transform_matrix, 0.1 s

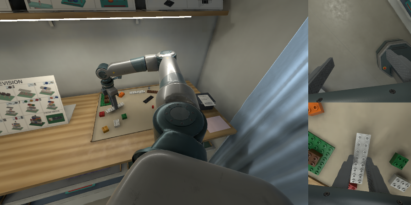R 507 -537 43, 0 1 -100, -86 51 0, 31. L 495 489 425, 0 0 -100, 0 -100 0, 128. Base. Head -72 41. Camera 79 -81 577, 22 -72 -66, -95 -30 0
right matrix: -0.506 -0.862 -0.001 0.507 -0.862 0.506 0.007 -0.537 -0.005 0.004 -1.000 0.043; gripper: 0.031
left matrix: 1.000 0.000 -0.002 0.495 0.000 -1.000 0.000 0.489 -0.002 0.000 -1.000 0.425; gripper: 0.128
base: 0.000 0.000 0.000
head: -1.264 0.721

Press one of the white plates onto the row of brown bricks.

right matrix: -0.232 -0.973 0.000 0.542 -0.973 0.232 -0.002 -0.560 0.001 -0.001 -1.000 0.075; gripper: 0.000
left matrix: 1.000 0.000 -0.001 0.494 0.000 -1.000 -0.001 0.489 -0.001 0.001 -1.000 0.425
